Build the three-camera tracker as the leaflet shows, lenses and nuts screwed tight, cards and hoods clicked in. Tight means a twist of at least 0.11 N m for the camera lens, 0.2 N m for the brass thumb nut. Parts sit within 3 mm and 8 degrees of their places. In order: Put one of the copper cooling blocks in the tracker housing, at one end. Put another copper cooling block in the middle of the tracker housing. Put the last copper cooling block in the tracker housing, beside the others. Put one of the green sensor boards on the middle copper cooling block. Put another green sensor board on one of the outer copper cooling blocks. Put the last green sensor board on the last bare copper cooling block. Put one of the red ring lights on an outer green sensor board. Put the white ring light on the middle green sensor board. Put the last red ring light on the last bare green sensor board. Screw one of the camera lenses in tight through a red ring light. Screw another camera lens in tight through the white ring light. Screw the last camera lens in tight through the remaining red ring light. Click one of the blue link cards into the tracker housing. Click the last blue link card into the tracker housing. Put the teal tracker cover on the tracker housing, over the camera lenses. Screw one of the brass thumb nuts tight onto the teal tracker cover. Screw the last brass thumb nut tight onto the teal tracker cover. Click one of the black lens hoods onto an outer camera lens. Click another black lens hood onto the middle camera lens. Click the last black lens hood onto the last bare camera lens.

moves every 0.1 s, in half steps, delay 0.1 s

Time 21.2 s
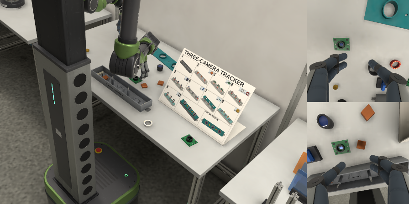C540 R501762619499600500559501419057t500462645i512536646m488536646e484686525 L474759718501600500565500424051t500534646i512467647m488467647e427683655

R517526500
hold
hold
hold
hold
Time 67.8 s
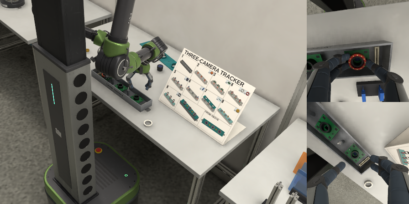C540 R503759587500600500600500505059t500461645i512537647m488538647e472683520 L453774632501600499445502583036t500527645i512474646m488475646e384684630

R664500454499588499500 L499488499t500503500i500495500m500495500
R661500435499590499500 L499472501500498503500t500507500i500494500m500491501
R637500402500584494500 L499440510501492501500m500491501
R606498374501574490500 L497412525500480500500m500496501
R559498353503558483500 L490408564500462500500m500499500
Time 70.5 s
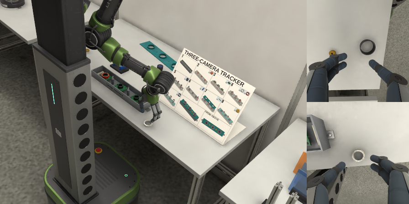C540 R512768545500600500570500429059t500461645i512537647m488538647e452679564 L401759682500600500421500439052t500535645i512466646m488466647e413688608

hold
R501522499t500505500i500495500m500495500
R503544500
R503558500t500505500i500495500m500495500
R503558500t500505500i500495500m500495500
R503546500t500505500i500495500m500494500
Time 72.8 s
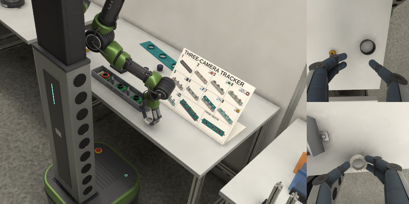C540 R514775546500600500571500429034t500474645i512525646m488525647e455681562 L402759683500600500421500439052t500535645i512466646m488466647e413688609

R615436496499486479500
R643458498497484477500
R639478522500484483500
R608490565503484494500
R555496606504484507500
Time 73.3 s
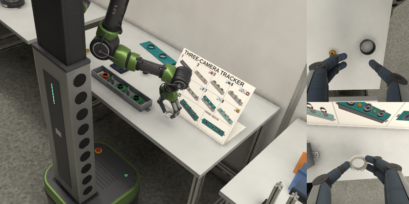C540 R536763546512599499577490436034t500474645i512525646m488525647e462684554 L401759683500600500421500439052t500535645i512466646m488466647e413688609

R499498632501484518500
R452498642499486521500
R421498642500488517500
R404500636500492511500
R394500629501494504500
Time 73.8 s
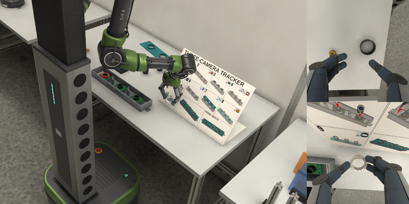C540 R536763574502600499584497445034t500474645i512525646m488525647e469686542 L402759683499600500421500439052t500535645i512466646m488466647e413688609

R387500622
R380500615
R370500605
R362500594503504503500
R350500574
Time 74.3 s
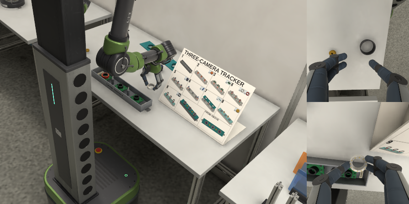C540 R513763599502600498585497447034t500474645i512525646m488525647e473685527 L402759683499600500421500439052t500535645i512466646m488466647e413688609

R343502553503506503500
R345508534
R356516523504506501500
R385528513
R426538506
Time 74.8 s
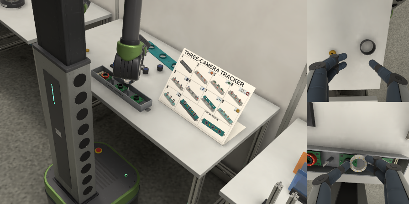C540 R482765609502600498583497444034t500474645i512525646m488525647e488684518 L402759683499600500421500439052t500535645i512466646m488466647e413688609

R462536501
R484524499
hold
hold
hold
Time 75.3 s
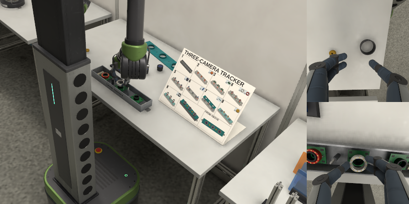C540 R475770610502600499583498444034t500474645i512525646m488525647e493685519 L402759683499600500421500439052t500535645i512466646m488466647e413688609

hold
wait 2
R500506500499500501500
R500510500
R500514500
R500516500
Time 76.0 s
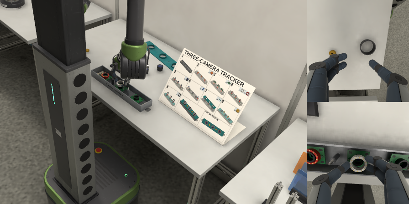C540 R475771610501600499583499444034t500474645i512525646m488525647e493685519 L402759683500600500421500439052t500535645i512466646m488466647e413688609

R500518500
R500518500
hold
hold
hold
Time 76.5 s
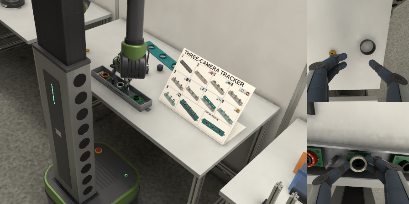C540 R475774610501600499583499444034t500474645i512525646m488525646e493685521 L402759682500600500421500439052t500535645i512466646m488466647e413687609

hold
R499506499t500504499i500497499m500496499
Rt500501500i500499500m500500501
R499504499t500498500i500502500m500501500
R500500497t500497500i500503500m500503501
R500492497t500496500i500504500m500504501
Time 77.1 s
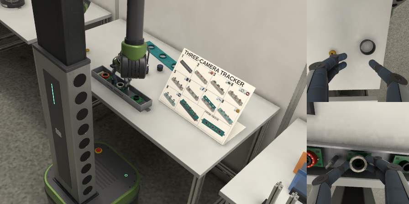C540 R475774610501600499583498444036t500472645i512526647m488526646e493685521 L402759682500600500421500439052t500535645i512466646m488466647e413688609

R500478497t500492500i500508500m500510501
R500456500t500491500i500510500m500512500
R500436500m500508500
R500428500501500501500
R500432497
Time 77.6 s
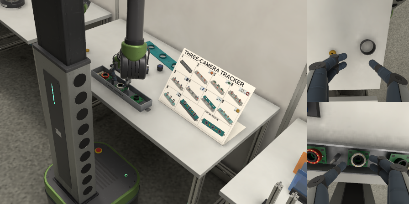C540 R475768610501600499583499444056t500463645i512536647m488537647e493685519 L402759683499600500421500439052t500535645i512466646m488466647e413688609

R500452497501500501500
hold
hold
hold
hold
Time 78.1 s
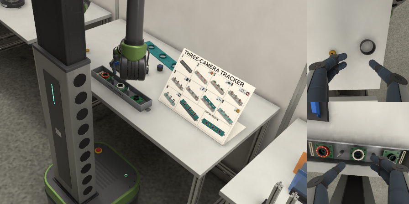C540 R475759610500600500583500444059t500462645i512537646m488538647e492684516 L402759683500600500421500439052t500535645i512466646m488466647e413688609

B500499500
B503492500
B507479500
B512465499
B515454499
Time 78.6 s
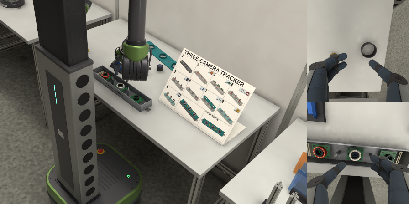C540 R480759608501600499583499444059t500462645i512537646m488538647e496684514 L406760680500600500421500439052t500535645i512466646m488466647e417688607

R513500493 B517448499
B517448499
B515454499
L493504504499500499500 B512465500
B507479500
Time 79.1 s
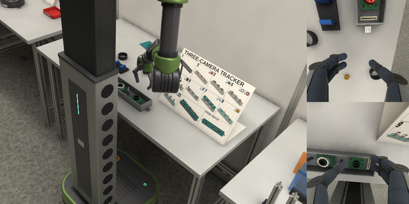C540 R508759593499600500582501443059t500462645i512537646m488538647e521684501 L434759666499600501421499439052t500535645i512466646m488466647e442688594

L489504506
hold
hold
hold
hold
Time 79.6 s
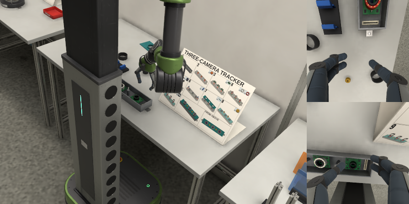C540 R508759593500600500583500444059t500462645i512537646m488538647e526684499 L435759666500600500421500439052t500535645i512466646m488466647e447688592

hold
R503500497
hold
hold
R509494540500504500500
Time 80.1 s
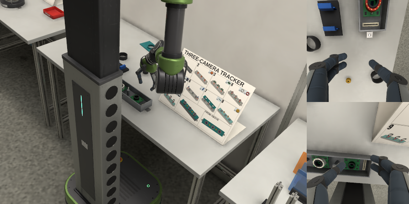C540 R510759592500600500582500443059t500462645i512537646m488538647e526684499 L436759665500600500421500439052t500535645i512466646m488466647e447688592

R522488580500506500500
R535488624500512500500
R545492648500514500500
R552494661500518500500
R559496662500518500500
